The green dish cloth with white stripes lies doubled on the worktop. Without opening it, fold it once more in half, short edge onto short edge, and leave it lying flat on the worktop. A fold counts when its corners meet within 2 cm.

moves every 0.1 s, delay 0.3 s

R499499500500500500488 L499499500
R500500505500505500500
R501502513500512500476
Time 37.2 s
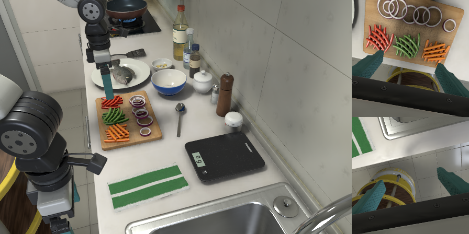C539 R450631325500600500529500404110e380509326 L443630450500600500529500404110e369515440

R502504520500516500500
R502504523500518500464
R503505525500518500500
R503506526500517500486
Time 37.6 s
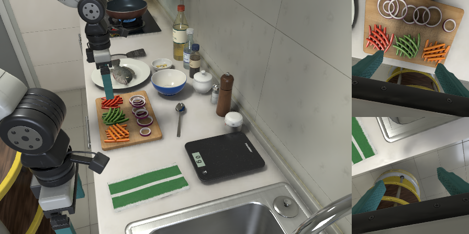C539 R451632330500600500514500401097e381509328 L443630450500600500529500404110e369515440

R503507527500517499500
R503507527500518499488
R503508527500518500500
R504509527501518500488
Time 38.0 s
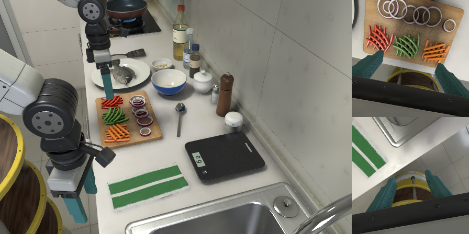C539 R453635343500600500484500401052e385510332 L443630450500600500529500404110e369515440

R503510525501518500500
R503510523500517500493
R503510522500517499500
R503511521500518499500
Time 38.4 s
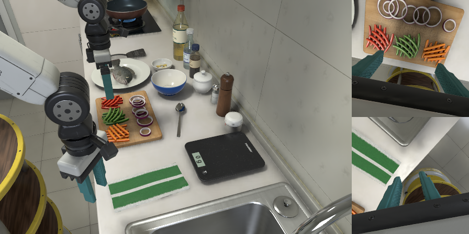C539 R454639353499600500461500408038e390512337 L443630450500600500529500404110e369515440

R502512518500518500500
R502512515500518500500
R501512513500517500500
R500511511500517499500
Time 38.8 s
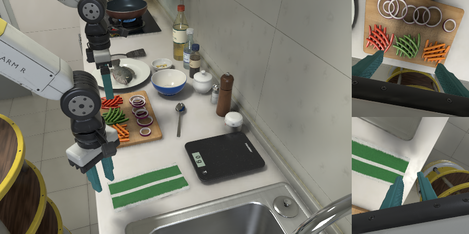C539 R456645363500600500435499424031e395514344 L443630450500600500529500404110e369515440

R500511510501518499500
R500510508501518500500
R500509506500517500500
R500508504500517500500 L499500500
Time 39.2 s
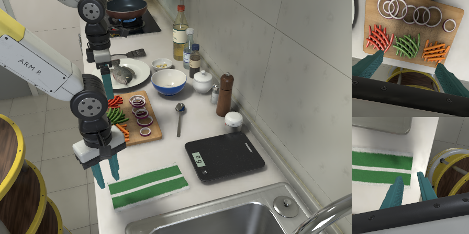C539 R457650368500600500417500445031e399516349 L443630450500600500529500404110e369515440

R500505503500513500500
hold
R499499500500501499500
hold
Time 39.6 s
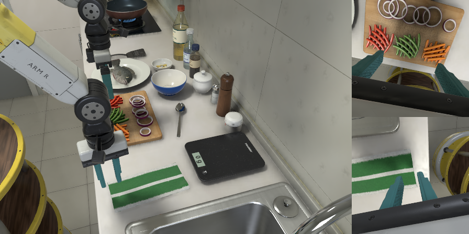C539 R457653369499600500407499463031e401518353 L443630450500600500529500404110e369515440

hold
R500506500
R500516500
R500523500501500499500
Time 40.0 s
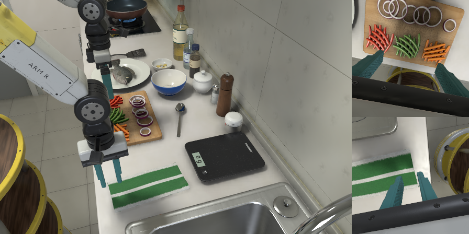C539 R457653370500600500407500464031e401518353 L443630450500600500529500404110e369515440

R501524500501500498500
R500521500
R500516500500500499500
R500511500
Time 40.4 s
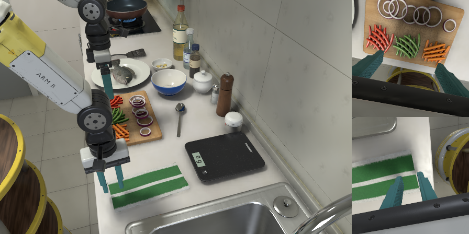C539 R458662370501600501407501464031e406522355 L443630450500600500529500404110e369515440

R499508500
R499506500
R499504500
hold
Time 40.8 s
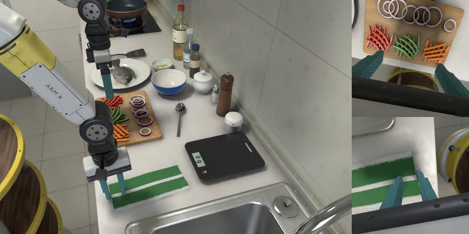C539 R458668370502600501407502464031e410525357 L443630450500600500529500404110e369515440

R499503500
R499503500500500500500
hold
R499503500500500500496
hold
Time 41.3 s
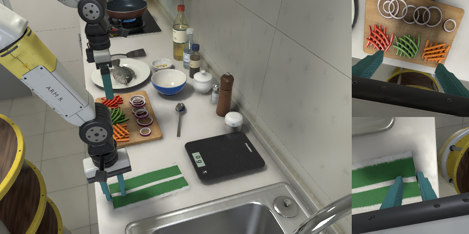C539 R458668370503600501407503464031e410526357 L443630450500600500529500404110e369515440

R500502500500500501490
R501502500500500501490
R501502500500500500493
R500503500
R500502500
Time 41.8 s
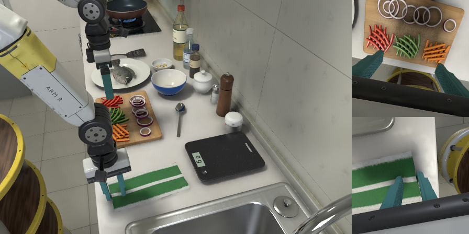C539 R459668370503600501407503464020e410526357 L443630450500600500529500404110e369515440

R501502501500500501497
R501502501500500501493
R500503500
R500503500500500500497
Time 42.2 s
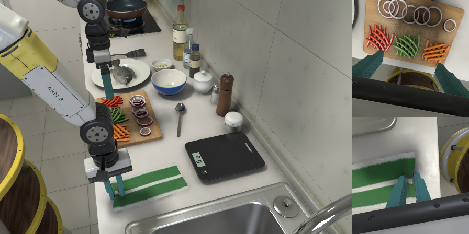C539 R459668370503600501407503464014e411526357 L443630450500600500529500404110e369515440

R501502500
R501503500
R501503501
hold
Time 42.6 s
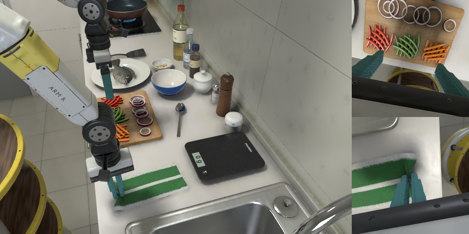C539 R460668370503600501407503464007e411526357 L443630450500600500529500404110e369515440

R501503500
R501502500
R501501500
R500498500
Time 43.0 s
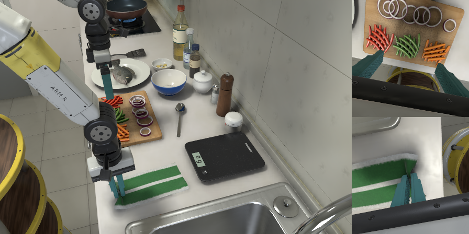C539 R461668371502600501407503464007e411527357 L443630450500600500529500404110e369515440

R500490500500500500495
R502480501500500499500
R508471504500500498500
R516467507501500496500
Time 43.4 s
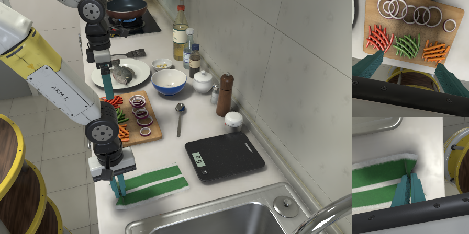C539 R461667371502600501407503464006e410526357 L443630450500600500529500404110e369515440

R525469510502500494500e493493493
R533474512503500493500e500499495
R538484514504500492500
R540496516504500491500
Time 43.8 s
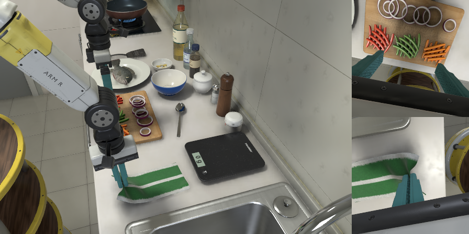C539 R468654374508600503407509464003e405521355 L443630450500600500529500404110e369515440

R537507515503500491500
R532515512503500491500
R525520509503500493500
R517523506502500495500
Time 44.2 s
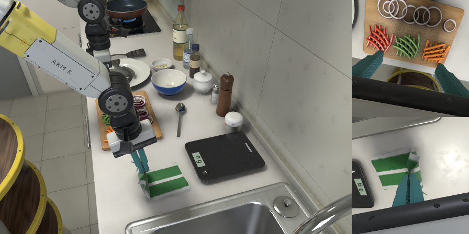C539 R483650380518598507408520465003e409525356 L443630450500600500529500404110e369515440

R510522504501500496500
R504519503
R501513501
hold
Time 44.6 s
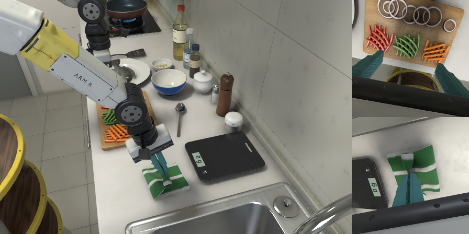C539 R493660383526596510410528466003e416532359 L443630450500600500529500404110e369515440

hold
hold
hold
hold
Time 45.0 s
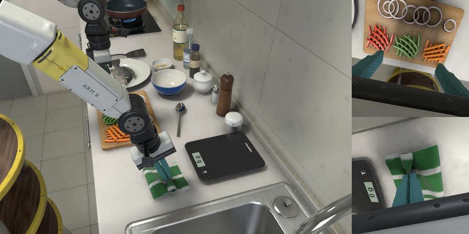C539 R494664384527596510411529466003e418534359 L443630450500600500529500404110e369515440

R498499499
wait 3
R501499501
R502499501500500500531
R501499501
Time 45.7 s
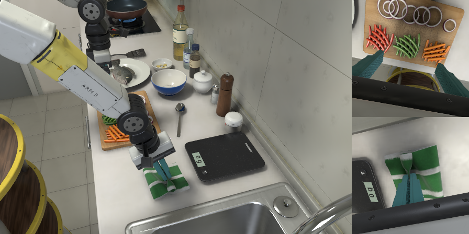C539 R494664384527596510411529466003e418534359 L443630450500600500529500404110e369515440

hold
hold
hold
hold
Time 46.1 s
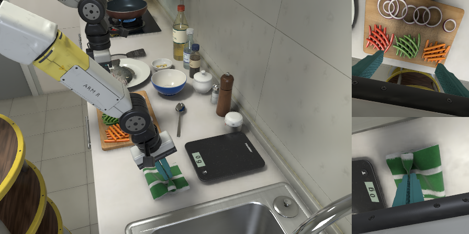C539 R495664384527596510411529466025e418534360 L443630450500600500529500404110e369515440

R500499500501500499500
R507499503502500496500
R513498505502500494500
R516498506503500492500
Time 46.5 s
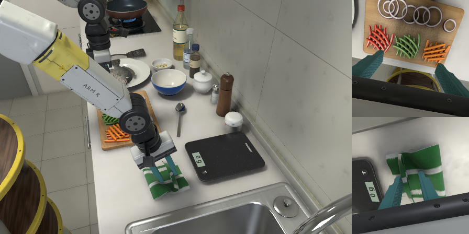C539 R496664384528595511411531466034e418534359 L443630450500600500529500404110e369515440

R517497506503500492500
R517498506502500493500
R517498507502500495500
R517498507
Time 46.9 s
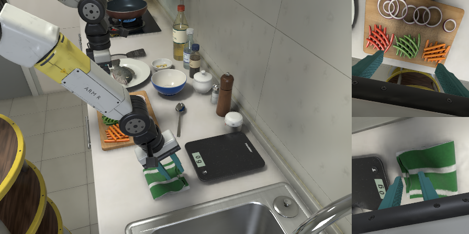C539 R503663387538591515415541467034e420536359 L443630450500600500529500404110e369515440

R516498506
R512493505
R507487503
R500477501500500500500
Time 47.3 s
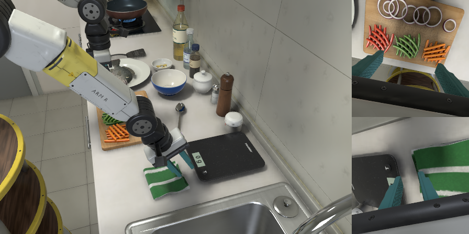C539 R510663390541590516416544468034e422539360 L443630450500600500529500404110e369515440

R492470498499500502516
R484465493498500505500
R476465490497500509536
R470469489496500511500e484483494
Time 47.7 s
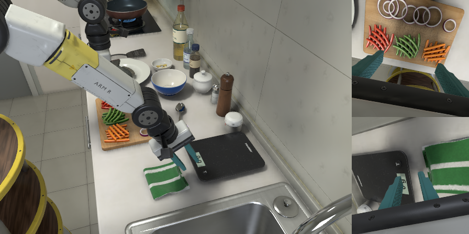C539 R510652390539591515415542467034e419535360 L443630450500600500529500404110e369515440

R468475488495500512500e487486495
R472484489496500510500
R480491492497500508500
R489496496
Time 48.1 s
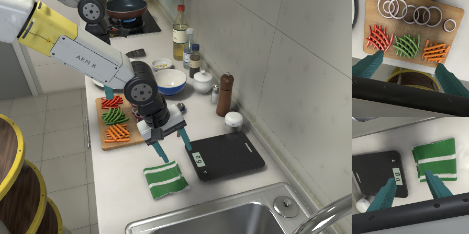C539 R497640385525596510410527465070e410526357 L443630450500600500529500404110e369515440

hold
hold
R499499499
hold
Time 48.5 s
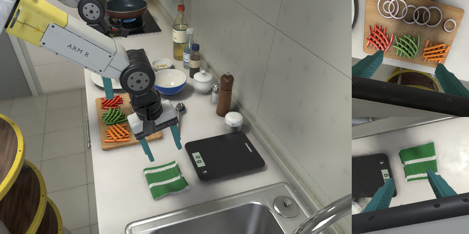C539 R494639384520598508409521465070e409524357 L443630450500600500529500404110e369515440

hold
hold
hold
hold
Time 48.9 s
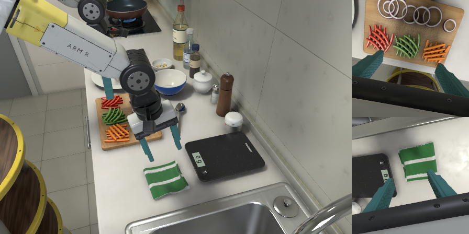C539 R494639384520598508409521465070e409524356 L443630450500600500529500404110e369515440

hold
hold
hold
hold
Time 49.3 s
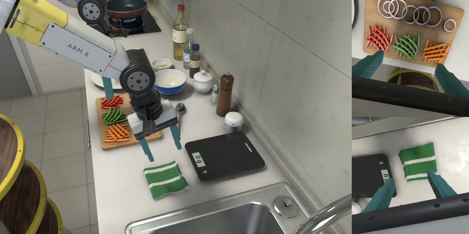C539 R494639384520598508409521465070e409524356 L443630450500600500529500404110e369515440

done
